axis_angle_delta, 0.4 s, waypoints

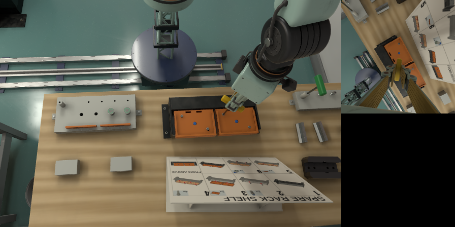R 723 155 195, -1 0 -100, 80 -61 -1, 17. Base. Camera 977 -108 871, -32 8 -94, 7 100 6

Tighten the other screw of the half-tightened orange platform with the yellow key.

position: 0.0 0.0 0.4; rotation: -0.02 0.01 -1.00 23.6; gripper: 0.0
base: 0.0 0.0 0.0
